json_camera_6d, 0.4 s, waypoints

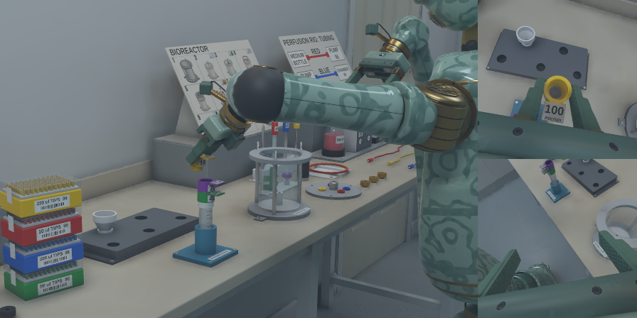R 285 -152 1777, -62 73 -29, -56 -15 82, 110. L -86 -6 1624, -58 61 54, 56 -18 81, 35. Base. Camera 566, 2 -97 -23
{"right": {"position": [0.285, -0.152, 1.777], "rotation": [-0.551, -0.668, -0.499, -0.559, -0.149, 0.816], "gripper": 0.110}, "left": {"position": [-0.086, -0.006, 1.624], "rotation": [-0.592, -0.773, 0.230, 0.555, -0.184, 0.811], "gripper": 0.035}, "base": [0.000, 0.000, 0.000]}

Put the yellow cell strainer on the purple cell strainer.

{"right": {"position": [0.285, -0.151, 1.776], "rotation": [-0.552, -0.667, -0.500, -0.558, -0.150, 0.816], "gripper": 0.110}, "left": {"position": [-0.066, 0.001, 1.567], "rotation": [-0.595, -0.770, 0.232, 0.554, -0.183, 0.812], "gripper": 0.000}, "base": [0.000, 0.000, 0.000]}
